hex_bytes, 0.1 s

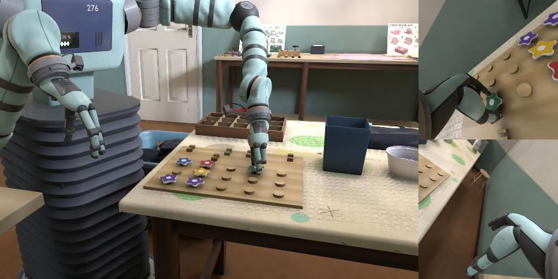R -219 193 545, 0 100 0, 77 0 -64, 81, tips 13 -10 103, 18 89 104, 3 89 105. L 118 339 778, 0 100 0, -10 0 100, 23, tips 13 -14 104, 12 -63 105, 6 -37 57. Base. Camera 364, 0 32 95, 100 0 0

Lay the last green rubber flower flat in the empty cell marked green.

800800800800800800000800800800800800800800800800800800800800800800E63800800800800800800800800800800800800
